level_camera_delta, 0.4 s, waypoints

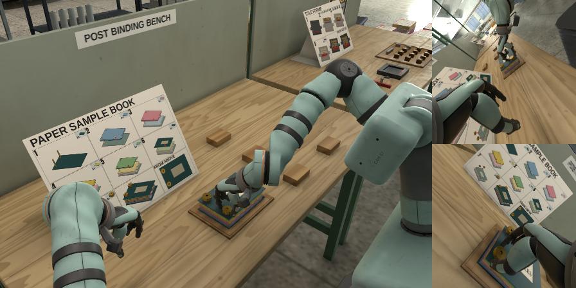R 35 650 685, 0 100 1, -75 0 67, 18, tips 13 18 104, 13 60 106, 5 38 53. L -173 582 511, 0 100 1, -44 1 -90, 29, tips 12 -11 105, 13 -67 105, 5 -37 62. Base. Camera 711, 1 55 84, 100 -1 0

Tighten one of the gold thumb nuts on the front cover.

R501501500499400499501t500499500i500501500m500499508 L500500500500500500501t500500500i500500500m500500499 B500500500
